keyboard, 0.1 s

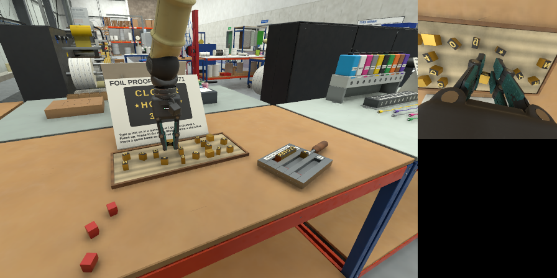R -123 283 568, 0 100 -2, -98 0 -21, 20. Base. Camera 1210, 0 43 90, 100 0 0

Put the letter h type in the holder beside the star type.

> d7 r3 s1 k1 e1 x5
